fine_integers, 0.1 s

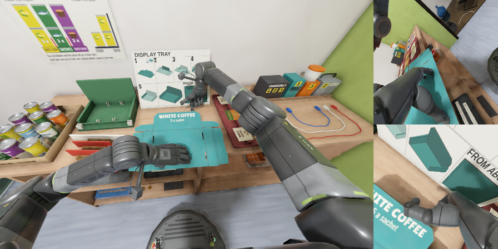R 613 -93 36, -55 6 -83, 83 12 -54, 4, tips 85 30 75, 21 54 126, 6 44 74, -10 40 66, -21 39 60. L 339 35 9, 30 3 -95, -7 100 1, 96, tips 14 14 122, 23 -120 117, 10 -123 123, -14 -118 118, -31 -112 97. Base. Head -5 44. Camera 109 -7 496, 67 -6 -74, -9 -100 1
61328,-9303,3649,-17600,-19498,4580,439,8497,2975,7540,2080,5445,12564,630,4382,7421,-1002,4043,6616,-2137,3936,5980,33871,3465,885,-923,28389,258,9600,1435,1389,12222,2262,-12008,11749,1000,-12250,12260,-1360,-11771,11763,-3128,-11155,9717,0,0,0,-859,7671

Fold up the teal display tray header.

61033,-9032,2847,-17618,-19289,4781,477,8469,2988,7576,2078,5444,12564,630,4383,7431,-1012,4044,6554,-2086,3920,5895,33859,3527,750,-893,28407,341,9600,1406,1413,12194,2254,-12029,11758,400,-11750,12360,-1355,-11790,11754,-3122,-11130,9708,6,-6,-1,-863,7671
